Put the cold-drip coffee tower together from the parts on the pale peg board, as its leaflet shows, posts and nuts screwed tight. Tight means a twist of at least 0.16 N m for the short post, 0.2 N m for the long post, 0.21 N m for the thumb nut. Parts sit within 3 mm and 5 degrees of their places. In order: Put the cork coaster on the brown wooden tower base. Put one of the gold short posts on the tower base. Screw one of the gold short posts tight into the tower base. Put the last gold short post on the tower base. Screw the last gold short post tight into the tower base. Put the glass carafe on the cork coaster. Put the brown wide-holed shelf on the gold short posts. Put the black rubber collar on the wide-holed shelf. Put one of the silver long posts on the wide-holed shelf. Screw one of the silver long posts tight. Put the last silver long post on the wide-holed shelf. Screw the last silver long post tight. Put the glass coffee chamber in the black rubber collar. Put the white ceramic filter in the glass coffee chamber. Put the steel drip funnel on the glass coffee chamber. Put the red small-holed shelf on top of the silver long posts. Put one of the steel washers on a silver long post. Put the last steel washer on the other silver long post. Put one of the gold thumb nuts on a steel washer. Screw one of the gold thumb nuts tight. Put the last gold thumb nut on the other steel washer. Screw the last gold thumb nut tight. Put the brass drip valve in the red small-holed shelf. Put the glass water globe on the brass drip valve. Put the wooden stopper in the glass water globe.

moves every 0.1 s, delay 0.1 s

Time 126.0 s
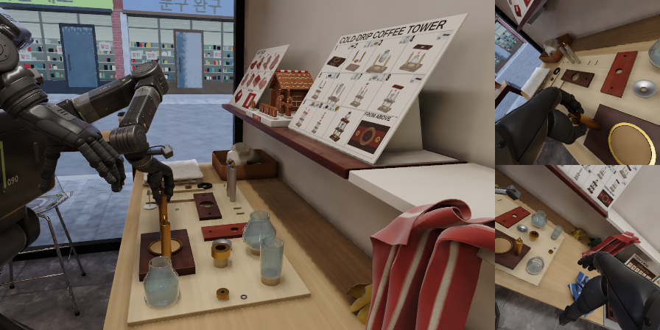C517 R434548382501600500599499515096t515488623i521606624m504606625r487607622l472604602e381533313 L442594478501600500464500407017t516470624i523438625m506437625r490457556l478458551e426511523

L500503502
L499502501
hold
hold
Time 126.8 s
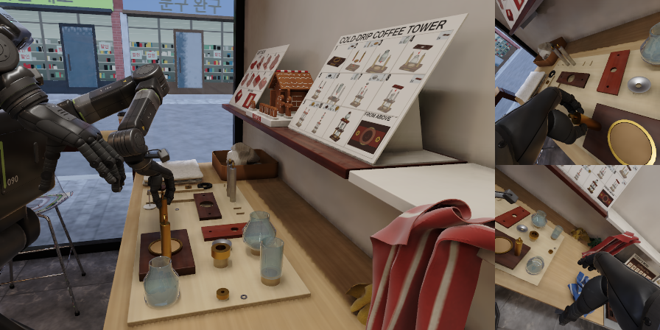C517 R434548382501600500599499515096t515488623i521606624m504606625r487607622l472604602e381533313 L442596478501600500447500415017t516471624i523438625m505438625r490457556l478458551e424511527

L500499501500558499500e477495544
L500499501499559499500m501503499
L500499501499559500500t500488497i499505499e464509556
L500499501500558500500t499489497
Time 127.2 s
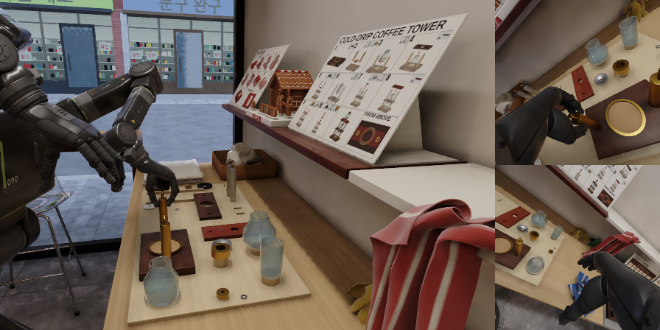C517 R433548383501600500599499515096t515488623i521606624m504606625r487607622l472604602e381533313 L442596478500600499401500483018t516471624i523438625m506438625r490457556l478458551e413511548

L499499501500552499500e464507541
L499499501499545500500
L499500500499541501500i499506498e480492512
L500500500499534500500e488482499
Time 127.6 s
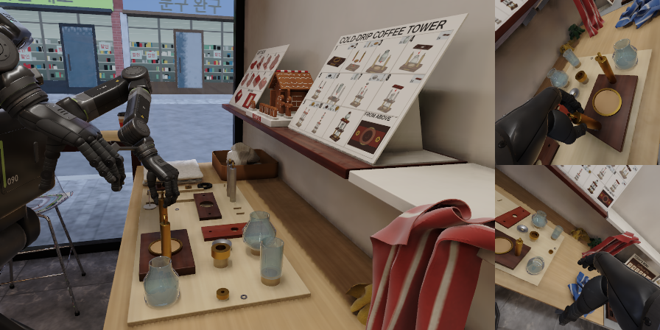C517 R433548383501600500599499515096t515488623i521606624m504606625r487607622l472604602e381533313 L442596478499600500416500554018t516470624i523437626m506437625r490457556l478458551e401511560

L500499501499527500500e494481493
L500499501500523500500e498492496
L501499500500522500500e501511506
L500500500500523500500e502529515
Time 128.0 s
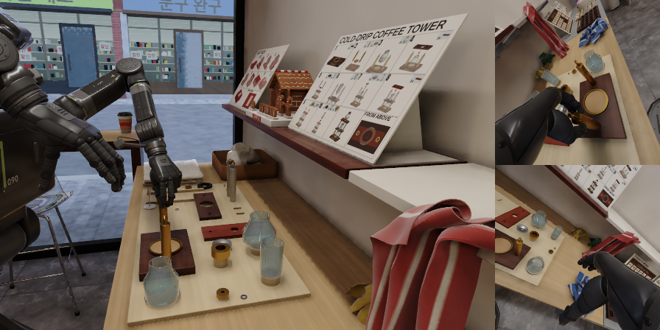C517 R433548383501600500599499515096t515488623i521606624m504606625r487607622l472604602e381533313 L442596478499600500443500582018t515470624i523438625m506437625r490457556l478458551e399508559

L500500501500527500500e504545519
L500499501500532500500e507549515
L500499501500535500500e511546508
L500500501500540500500e517540497
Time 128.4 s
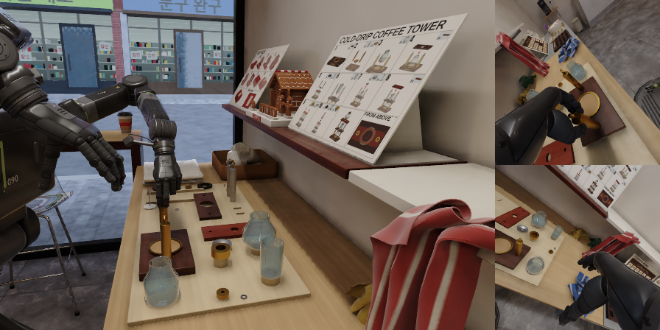C517 R433548383501600500599499515096t515488623i521606624m504606625r487607622l472604602e381533313 L442596478499600500481500598018t516470624i523438625m506437625r490457556l478458551e402527565

L499500501500549500500
L499500500500557500500
L499500500500561500500
L499500500500555500500e533504464
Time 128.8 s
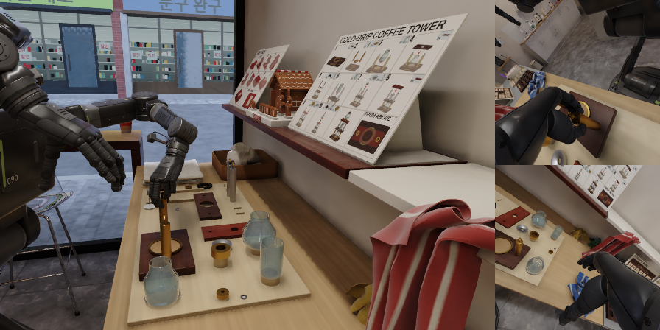C517 R433548383501600500599499515096t515488623i521606624m504606625r487607622l472604602e381533313 L442596479499600501553500585018t515470624i523438625m506437625r490457556l478458551e415536556

L499499500500539500500
L499499501501523500500
hold
hold
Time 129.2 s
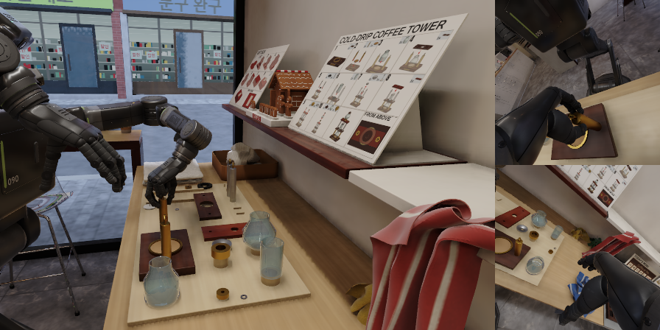C517 R434548383501600500599499515096t515488623i521606624m504606625r487607622l472604602e381533313 L442596479499600501587500549018t515470624i523438625m506437625r490457556l478458551e421537548

hold
L499499500499493499500t500492498i500505499
L498500500498483499500t500496499i500502499m500502499
L498500500499467499500t500501500i500499500m500499500e480498525
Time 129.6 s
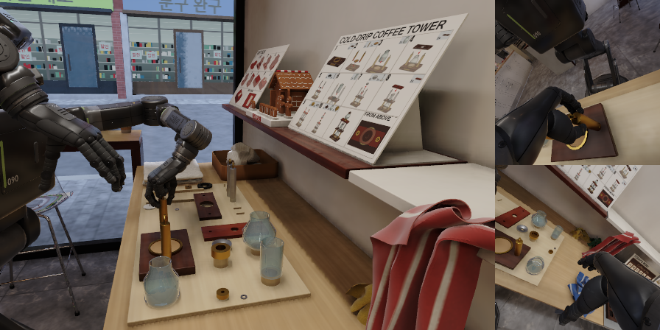C517 R434548383501600500599499515096t515488623i521606624m504606625r487607622l472604602e381533313 L442596478500600500583500555018t515471624i524438625m507437625r490457556l478458551e419537551

L499500500500454499500i499498500
L500499501500447500500t501501500i499497500m500498500e467493533
L500499501499447500500t501501500i500497500m500497500
L499499501499452499500t501503500i500496500m500496500e471489522
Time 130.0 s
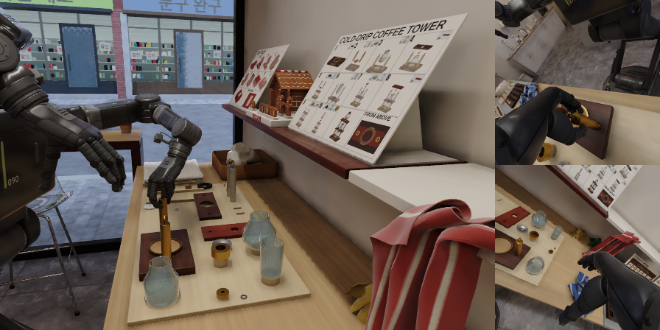C517 R434548383501600500599499515096t515488623i521606624m504606625r487607622l472604602e381533313 L442596478500600501531499595023t515473624i523435625m507435625r490457556l478458551e407534563

L499499500499455499500e476483516
L500498500499460499500t500502500i500497500m500498500r500500503l500502504
L499499500500463500500r500501504l500501503
L499500500500467500500r500502507l501502506
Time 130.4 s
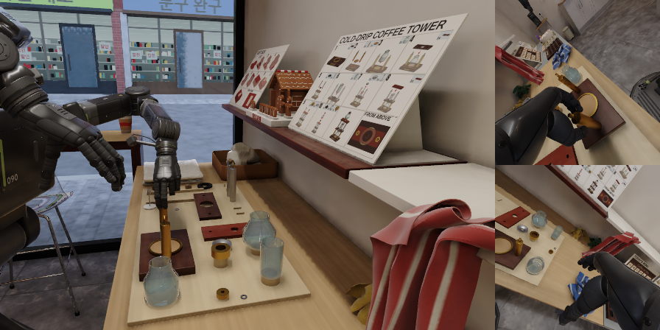C517 R433548383501600500599499515096t515488623i521606624m504606625r487607622l472604602e380533313 L442596479501600500469500595029t516475624i523431625m507431625r490458558l478459553e399528568

L500499500500467500500l501500503e497505504
Re501501500 L500499500500465500500r500499503l500500503e501520503
L500500501500462500500r500500502l500500502
L501499501499459499500r500500502
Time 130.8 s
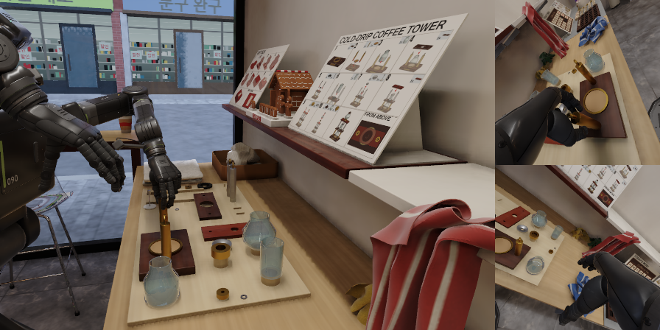C517 R433548383501600500599499515096t515488623i521606624m504606625r487607622l472604602e381533313 L442596479500600501427500568030t516476624i523431625m507431625r490459564l478460557e400532568

L501498500500456499500r500501502
L501499500500452500500l501500501
L501500500500449500500
L500500500500446500500t499497500i500503500m500503500l501501501e544496450
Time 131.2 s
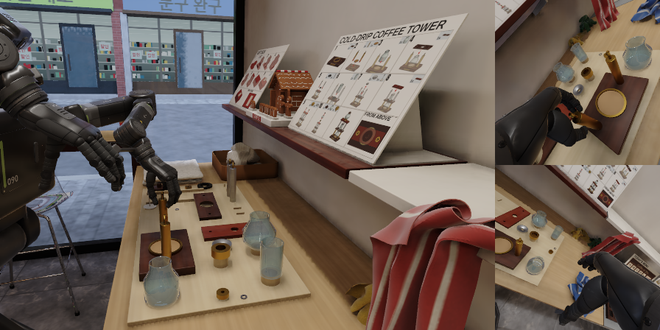C517 R433548383501600500599499515096t515488623i521606624m504606625r487607622l472604602e381533313 L442596479501600500400501509030t516476624i523431625m507431625r490459566l479460559e413533557

L500499500501445500500t499495500i500504500m500505500
L499499500501446501500i500504500m500505500e532482445
L499500500501447501500t501500500i500504500m500505500e523469448
L499498502502449500500t501501500i500504500m500505500e516477458
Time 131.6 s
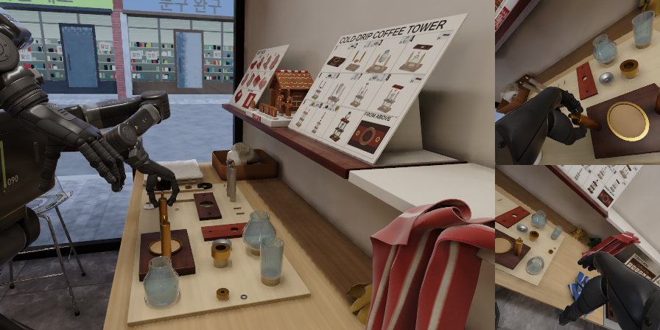C517 R434548383501600500599499515096t515488623i521606624m504606625r487607622l472604602e380532313 L442596478501600499423500436022t514473625i523435625m507436625r490460566l479461559e426526536

L499499502501461501500i500504500m500502500
L499499501501477501500i500505500m500499500
L499500501501497501500t500496499i500501500m500503499
L499500501500515501500t501491498i500502499m499505498r500500498l500499498
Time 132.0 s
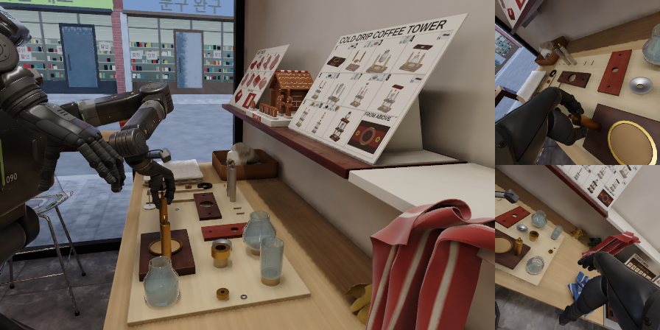C517 R434548383501600500599499515096t515488623i521606624m504606625r487607622l472604602e380532313 L442596479501600501461501408021t515474625i524439626m507437626r490460566l479461559e429525529

L499500501500536500500i500501499r500500497l500500497
L499499501500552500500i499502499r500500497e483493533
L499499501500560500500t499491498i499503499r500500497l501500498
L499499501500561500500t498491498i499504499m500504499r500500497l501499498e466499553
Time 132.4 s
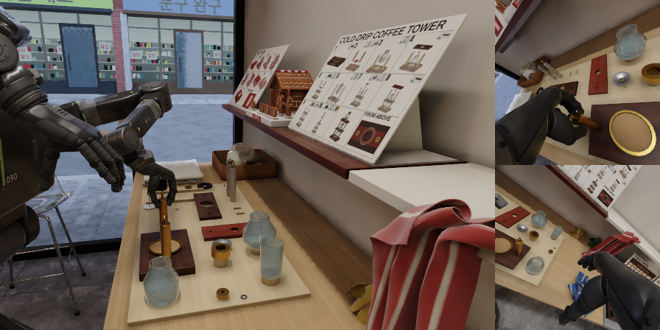C517 R433548382501600500599499515096t515488623i521606624m504606625r487607622l472604602e381533313 L442596478500600501417501445019t517472624i523438625m506439625r490460563l479461557e422523542

L499499501500559500500t498490497i500505498m500505498r500500497l501499498
L499499501500557500500t498489497r500500497l500500498e456508551
L499499501499552500500l500500498
L499499501499545500500i499505499r500499497l500500498e467504528
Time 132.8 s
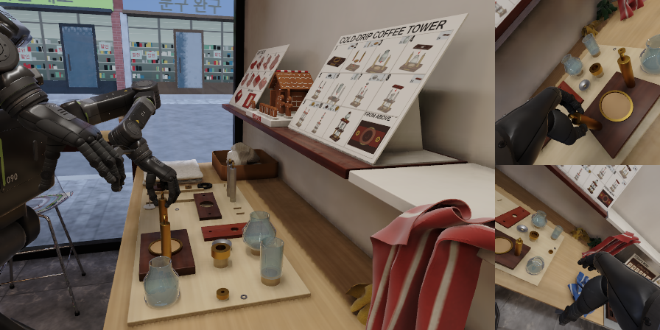C517 R433548383501600500599499515096t515488623i521606624m504606625r487607622l472604602e381533313 L442596478501600501403500526018t516471624i524438625m506439625r490460560l479460554e406526562

L499499501499542500500
L499499501499537500500
L499499501499533501500t498491498m500507498r500499499l500499499
L500499501499532501500
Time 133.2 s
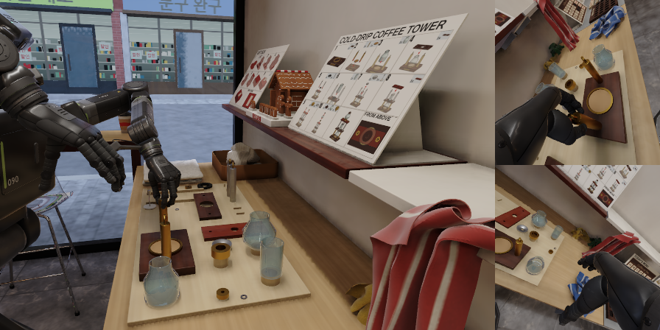C517 R433548383501600500599499515096t515488623i521606624m504606625r487607622l472604602e381533313 L442596478501600501434500575018t516471624i524438625m506438625r490459557l479460552e399525567

L500499501499532500500e501515503
L500500501500533500500r499499499l500499499e505529502
L500500501500535501500e510534500
L500500501500536501500e514532495
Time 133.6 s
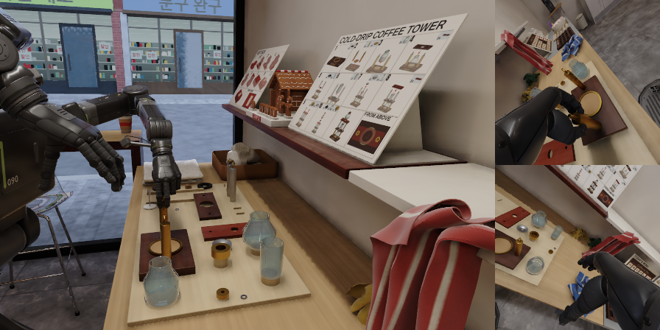C517 R433548383501600500599499515096t515488623i521606624m504606625r487607622l472604602e381533313 L442596478502600500477500597018t515471624i524438625m506438626r490458556l478459551e401534568

L500500501500545501500e523531485
L499500501500554501500
L499500501500559502500
L499500501500559502500e537505462
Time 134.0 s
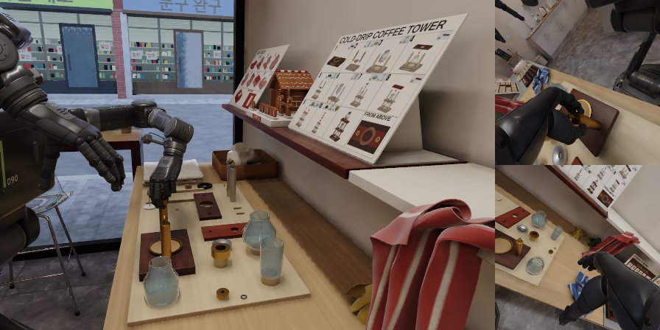C517 R433548383501600500599499515096t515488623i521606624m504606625r487607622l472604602e381533313 L442596478502600500545500589018t515471624i524438625m506438626r490458556l478458551e413544559

L499500501500545501500
L499500501501528501500
L498500501501514501500
hold
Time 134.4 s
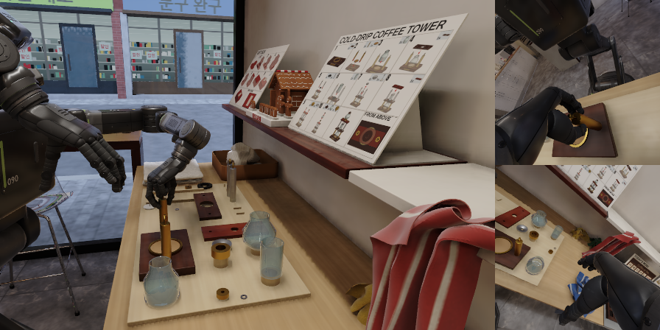C517 R434548382501600500599499515096t515488623i521606624m504606625r487607622l472604602e381533313 L442596478500600499586500550018t515471624i524439625m506438626r490458556l478458551e421544549

L499500501500501500500
hold
hold
L499500501500492500500t499492498i499504499m500505498
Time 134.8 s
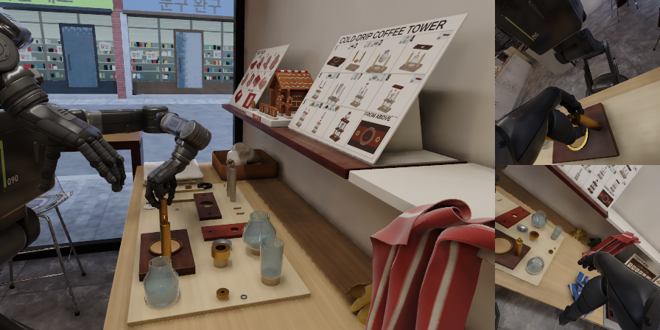C517 R433548383501600500599499515096t515488623i521606624m504606625r487607622l472604602e381533313 L442596478500600499588500548018t515471624i524439625m506438626r490458556l478458551e421544549

L499500500500481500500t499497499i500501499m500502499
L499499500500464500500t501500500i500499500m500499500e481497523
L500499501500449500500t501501500i500498500m500499500
L500499501500442500500t501501500i500498500m500498500
